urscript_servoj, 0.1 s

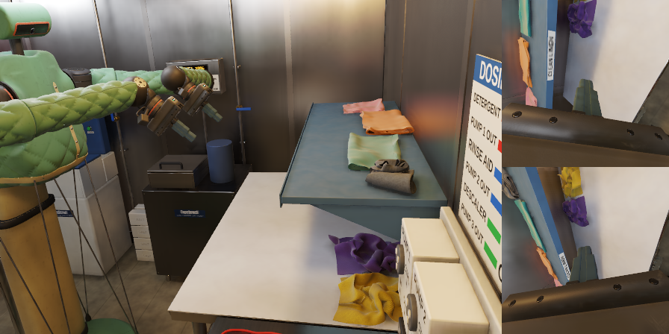R joints 95 51 -91 126 -129 72 -19, 763 -140 1325, 71 14 -69, -68 -13 -72, 0. L joints 82 42 -76 125 43 -92 -12, 759 99 1324, 72 1 -69, -69 -1 -72, 0. Torso joints 889. Base. Camera 1286 -1214 1646, -29 89 -34, 96 28 -8
servoj([1.6585, 0.8924, -1.5916, 2.1995, -2.2548, 1.2499, -0.3331]) # right
rq_move(255) # right
servoj([1.4228, 0.7378, -1.3290, 2.1838, 0.7526, -1.6013, -0.2130]) # left
rq_move(255) # left
set_torso([0.889])
set_base([0.000, 0.000, 0.0000])

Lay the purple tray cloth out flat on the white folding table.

servoj([1.6616, 0.8914, -1.5945, 2.1974, -2.2533, 1.2482, -0.3332]) # right
servoj([1.4261, 0.7375, -1.3316, 2.1823, 0.7546, -1.6002, -0.2123]) # left
set_torso([0.863])
set_base([0.000, 0.000, -0.0001])
